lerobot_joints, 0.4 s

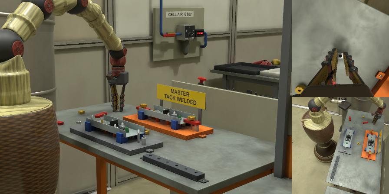R joints -35 52 23 55 0 50 -3, 645 435 16, 0 0 -100, 62 -79 0, 17. Torso joints 288. Base. Camera -264 -1592 530, 45 87 -20, 89 -46 0
{"j1.pos": -35.2, "j2.pos": 51.6, "j3.pos": 22.9, "j4.pos": 55.3, "j5.pos": 0.1, "j6.pos": 49.8, "j7.pos": -2.9, "grip.pos": 13, "t1.pos": 288.0, "forward.pos": 0.0, "left.pos": 0.0, "turn_left.pos": 0.0}

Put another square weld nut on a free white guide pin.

{"j1.pos": -35.3, "j2.pos": 50.2, "j3.pos": 22.6, "j4.pos": 55.9, "j5.pos": 0.1, "j6.pos": 51.1, "j7.pos": -2.9, "grip.pos": 8, "t1.pos": 288.0, "forward.pos": 0.0, "left.pos": 0.0, "turn_left.pos": 0.0}
